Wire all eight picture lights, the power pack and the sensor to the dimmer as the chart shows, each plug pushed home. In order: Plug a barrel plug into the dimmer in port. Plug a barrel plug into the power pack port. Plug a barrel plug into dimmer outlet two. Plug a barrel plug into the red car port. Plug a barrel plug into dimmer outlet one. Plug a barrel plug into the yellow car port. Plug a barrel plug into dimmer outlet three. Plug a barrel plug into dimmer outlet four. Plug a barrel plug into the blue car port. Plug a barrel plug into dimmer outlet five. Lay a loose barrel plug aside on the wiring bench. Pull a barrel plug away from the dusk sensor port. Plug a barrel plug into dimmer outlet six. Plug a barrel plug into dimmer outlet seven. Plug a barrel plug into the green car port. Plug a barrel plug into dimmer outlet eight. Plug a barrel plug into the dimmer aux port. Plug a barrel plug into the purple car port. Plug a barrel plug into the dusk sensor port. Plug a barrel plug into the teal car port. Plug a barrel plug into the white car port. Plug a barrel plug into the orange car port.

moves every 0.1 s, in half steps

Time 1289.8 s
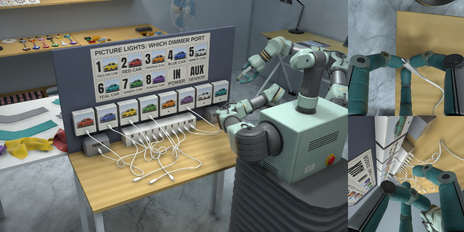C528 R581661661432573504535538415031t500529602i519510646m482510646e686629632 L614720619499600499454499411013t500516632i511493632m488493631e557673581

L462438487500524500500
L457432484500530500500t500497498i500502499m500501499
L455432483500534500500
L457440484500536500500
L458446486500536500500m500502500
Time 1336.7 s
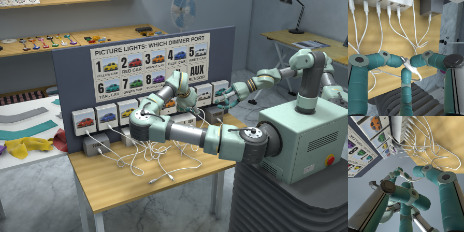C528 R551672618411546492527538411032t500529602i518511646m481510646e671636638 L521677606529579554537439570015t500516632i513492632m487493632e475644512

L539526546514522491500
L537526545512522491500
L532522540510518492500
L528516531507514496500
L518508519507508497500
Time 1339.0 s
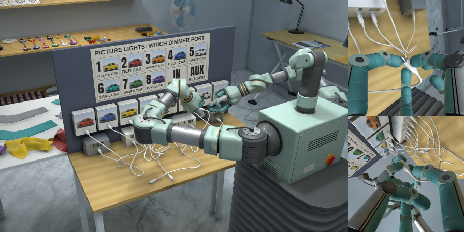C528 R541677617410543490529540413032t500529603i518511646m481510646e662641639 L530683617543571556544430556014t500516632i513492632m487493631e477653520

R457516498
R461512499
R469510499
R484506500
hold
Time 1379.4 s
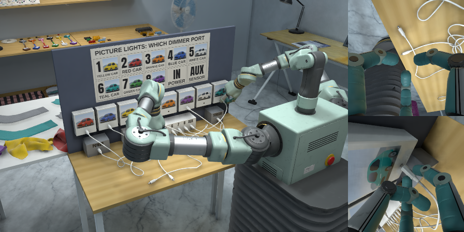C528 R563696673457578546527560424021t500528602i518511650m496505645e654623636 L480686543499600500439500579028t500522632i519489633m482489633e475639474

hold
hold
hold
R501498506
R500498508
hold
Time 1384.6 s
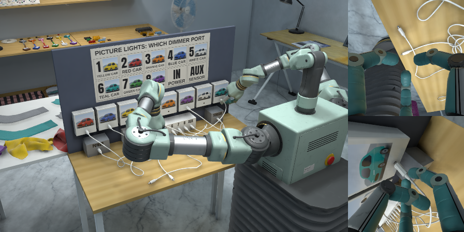C528 R566696671457577547526560424020t500528603i510506647m489507648e656622635 L479686543499600500439500579028t500522632i519489633m482489633e475638474

Ri496498499
Ri494497498m506496498
Ri492496496m509495496
Ri490495495m511494495
Rt500500499i489495494m513494493
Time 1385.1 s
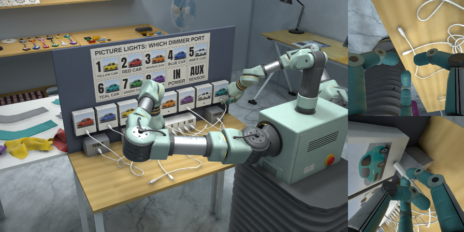C528 R566696671457578546526560424016t500528603i509504648m491504648e656622635 L480686543499600500439500579028t500522632i519489633m482489633e475638474

R502498500t500500498i487496493m515494491
Ri486496492m515495491
hold
hold
R503496503t500500501i498502499m502502499
Rt500500502i496503500m504503499
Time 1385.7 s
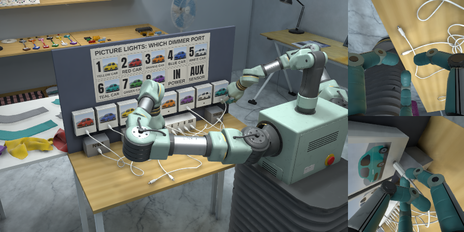C528 R566696671457578546526560424016t500528601i509503647m491503647e656622635 L479686543499600500439500579028t500522632i519489633m482489633e475638474

R505498503i495504500m505504499
R505498503i492503499m508502498
R505500505i490500497m510499496
R503498507t500500499i489497495m513496494
R501498506
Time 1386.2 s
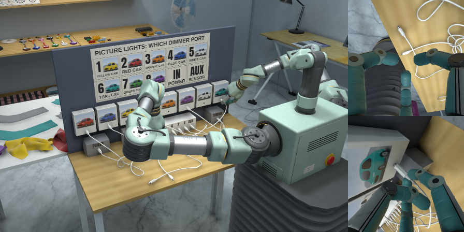C528 R566696672457578546526560424019t500528603i508508649m490508648e656623636 L480686543499600500439500579028t500522632i519489633m482489633e475638474

hold
Rt500500499i498495497m503494497
Ri497491495m505490495
Rt500500501i497489494m507487493
Ri494488493m510487492
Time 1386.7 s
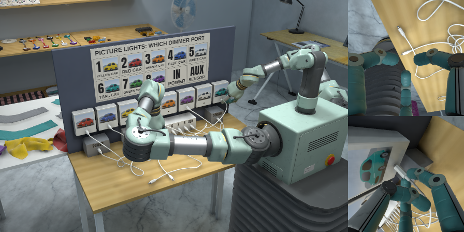C528 R566696672457578546526560424017t500528601i509504646m491504647e656623636 L480686543499600500439500579028t500522632i519489633m482489633e475638474

Ri492490493m512488492
Ri490493495m513492493
hold
hold
R501496504
R501496502
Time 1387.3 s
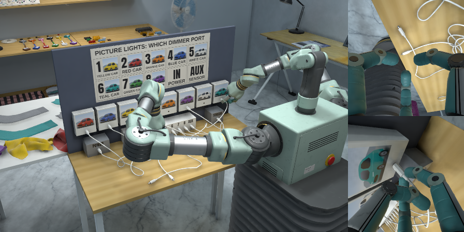C528 R566696671457578546527560424015t500528602i510500646m492500646e656623636 L480686543499600500439500579028t500522632i519489633m482489633e475638474

R502496500
hold
hold
hold
Ri509505500m491505500
hold
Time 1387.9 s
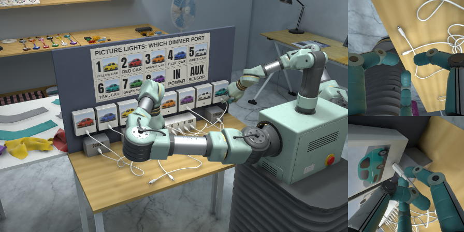C528 R566696671457578546526560424018t500528603i512501645m490501645e656623636 L479686543499600500439500579028t500522632i519489633m482489633e475638474

Ri509505499
Rt500500499i508505500m490505500
Rt500500498i501504500m497504500
Ri498503502m501504501
Ri496502501
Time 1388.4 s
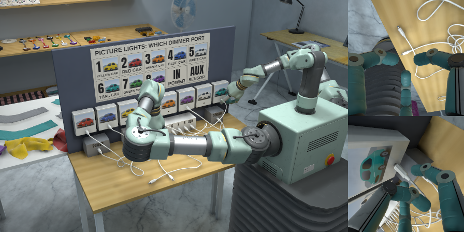C528 R566696672457577547526560424029t500528601i518507646m482508646e656623636 L479686543499600500439500579028t500522632i519489633m482489633e475638474

Rt500500501m503501501
Ri498501500
Rt500500502m501500500
Rt500500501i499501500
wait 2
R503496497
R503496495
R503496495
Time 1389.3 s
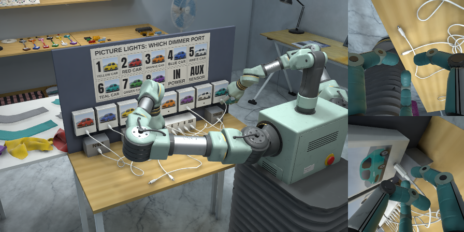C528 R566696671457577547526560424027t500529602i515509646m485508647e656622636 L479686543499600500439500579028t500522632i519489633m482489633e475638474

hold
hold
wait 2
R502496499
R503494497
hold
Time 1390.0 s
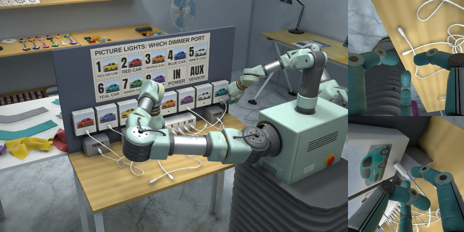C528 R566696671457577547526560424027t500529602i515509646m485508647e656622635 L479686543499600500439500579028t500522632i519489633m482489633e475638474

hold
hold
hold
Ri491495500m509496500
hold
hold
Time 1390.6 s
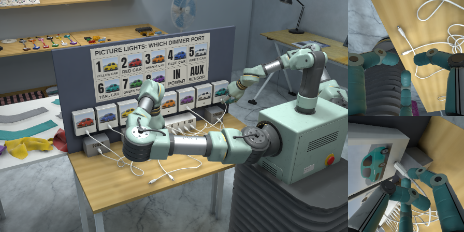C528 R566696671457577547526560424018t500529602i510506647m490506647e656622635 L479686543499600500439500579028t500522632i519489633m482489633e475638474

hold
Ri495497499m505497499
Ri493496497m507496497
Ri491495496m509496496
Rt500500498i490495494m510495494
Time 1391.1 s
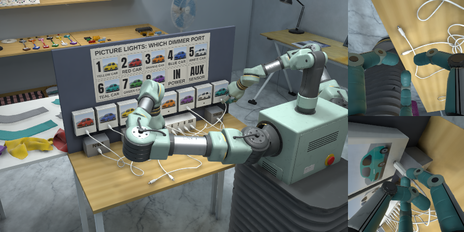C528 R566696670457578546526560424016t500528602i508504648m491504648e656622635 L480686543499600500439500579028t500522632i519489633m482489633e475638474

Ri489495493m512496493
Rt500500499i488496492m513496492
hold
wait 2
R503498505
R503498507
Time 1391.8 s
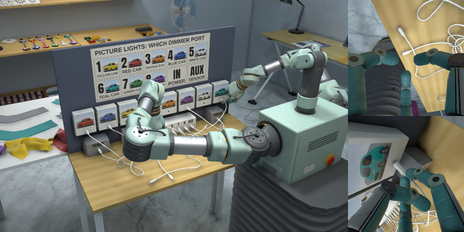C528 R566696670457578546526560424015t500528601i508503646m492503646e656622635 L479686543499600500439500579028t500522632i519489633m482489633e475638474

R502498509
R502498511i497502501m502502501
Ri496502501m503503501
Ri495501501
Ri493498498m506499498
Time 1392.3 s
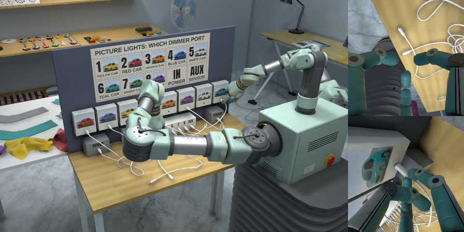C528 R566696672457578546526560424018t500529601i508507649m491507649e656622636 L479686543499600500439500579028t500522632i519489633m482489633e475638474

Ri492494496m508495496
Rt500500501i491492493m510491493
hold
hold
Ri500501500m501501500
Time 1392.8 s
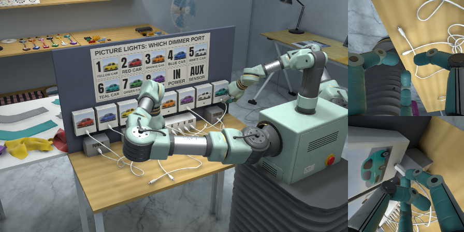C528 R567696672457578546526560424014t500529602i507503647m493503647e656623636 L480686543499600500439500579028t500522632i519489633m482489633e475638474

Ri509505500m493505500
Rt500500499m491506499
Ri509505499m491505499
Ri506504500m492504500
Ri502501500m498501501
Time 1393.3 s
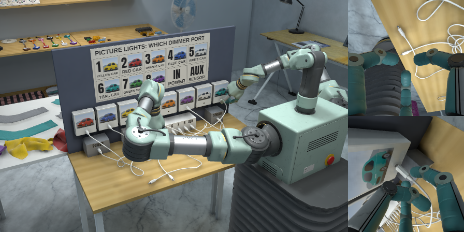C528 R566696672457577547526560424028t500529601i516509646m484509646e656623636 L479686543499600500439500579028t500522632i519489633m482489633e475638474

Ri499500501m501499501
Rt500500501
Rm502499500
Rt500500501
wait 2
R503498495
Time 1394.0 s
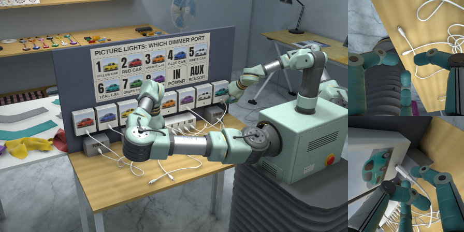C528 R566696672457577547526560424027t500529602i515509647m485508647e656623636 L479686543499600500439500579028t500522632i519489633m482489633e475638474

R504500491
hold
hold
hold
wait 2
R502500499
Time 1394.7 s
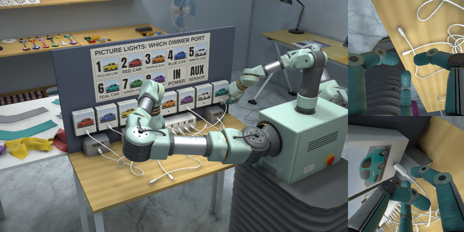C528 R566696671457577547526560424027t500529602i515509647m485508647e657623636 L479686543499600500439500579028t500522632i519489633m482489633e475638474

R502502499
hold
R502500499
hold
hold
Ri492495500m508496500
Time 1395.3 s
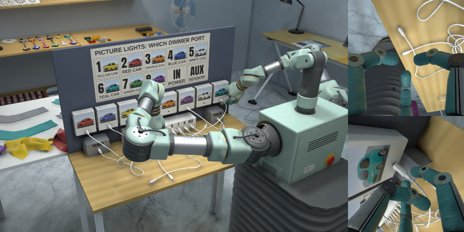C528 R566697671457577547526560424026t500529602i515509647m485508647e656623636 L479686543499600500439500579028t500522632i519489633m482489633e475638474

hold
hold
hold
Ri495498498m506497498
Ri492497496m508496497
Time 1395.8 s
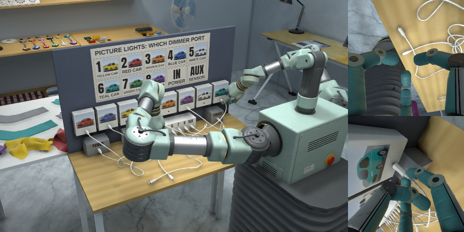C528 R566697671457577547526560424017t500529602i509505648m491505648e656623636 L480686543499600500439500579028t500522632i519489633m482489633e475638474

Ri490497495m511495496
Rt500500499i489496494m512494495
Ri487496493m514494493
Ri485496491m514494491
hold
hold
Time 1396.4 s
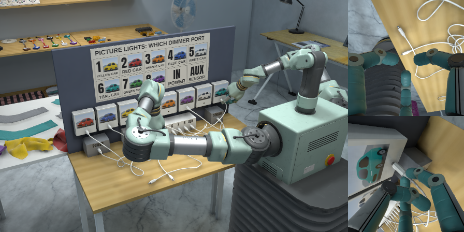C528 R567697671457578546526560424015t500529601i509503647m492503647e656623636 L479686543499600500439500579028t500522632i519489633m482489633e475638474

Rt500500501i497501500m501502499
Ri496503500m502503499
Ri494503500m504504499
R501498502i492502498m507503498
R501498502t500500499i491500497m510500497
